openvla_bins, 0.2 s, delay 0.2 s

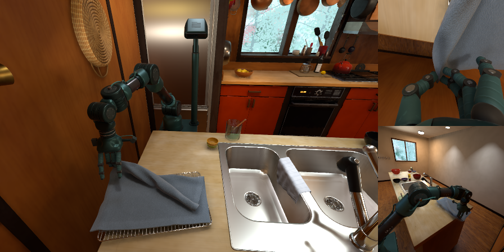R -328 163 754, -1 87 49, 12 49 -86, 4, tips 0 -15 144, 35 78 145, 12 11 146, -12 4 146, -35 77 145. Camera 1552, 0 -85 -52

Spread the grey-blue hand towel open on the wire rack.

129 132 117 123 127 128 0 128 128 128 128 128 128 128 128 128 128 128 128 128 128 128
